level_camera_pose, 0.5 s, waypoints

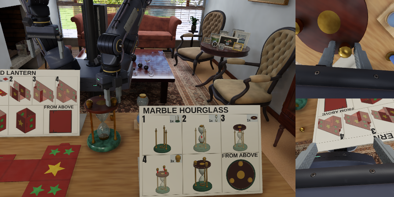R -412 267 878, 0 100 0, -100 0 2, 110. L -121 403 738, 0 100 0, 77 -1 64, 36. Base. Camera 615, 2 46 89, 100 -3 0
R397567470500600500400500502110 L470601435500600500577499564036 B500500500

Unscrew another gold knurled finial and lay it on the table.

L470601435500600500596500472036
